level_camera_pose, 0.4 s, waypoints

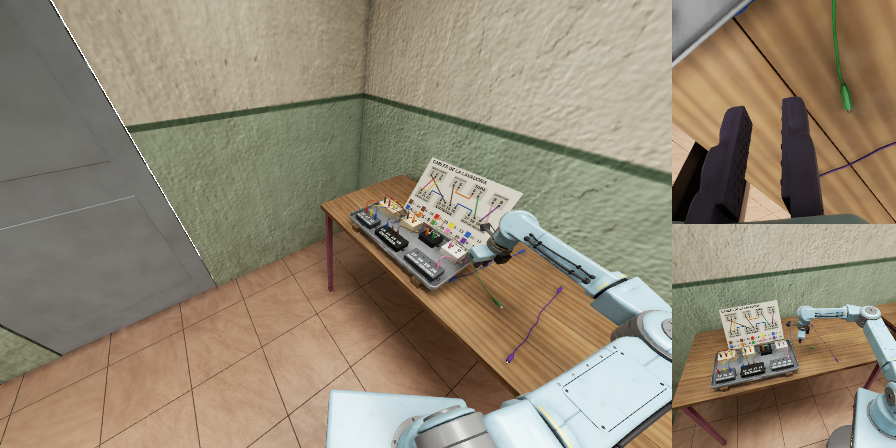R 509 601 502, -1 99 12, 98 -1 18, 20. Base. Camera 742, 0 65 76, 100 0 0
R627650376499599512598499518020 B500500500

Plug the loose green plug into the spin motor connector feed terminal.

R644667367506599484593500537020
